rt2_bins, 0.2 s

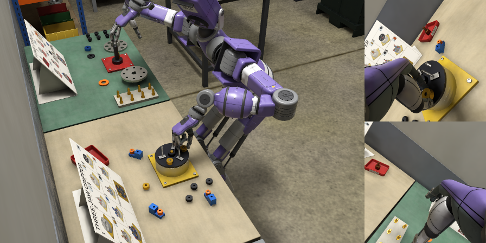R 422 -156 332, 0 0 -100, 100 0 0, 96, tips 15 -12 123, 21 106 124, 4 106 125, -13 107 122. L 394 358 93, 4 25 -97, -98 19 1, 10, tips 15 -29 124, 16 -65 126, 7 -45 63, -10 -43 56. Base. Camera 887 1447 1211, -32 -70 -64, -90 43 -2

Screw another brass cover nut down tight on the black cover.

0 128 128 128 128 128 128 0 128 128 128 128 128 128 128 128 128 128 128 128 128 128 128 128 127 62 255 128 128 128 128 128 128 128 128 128 128 128 128 128 128 128
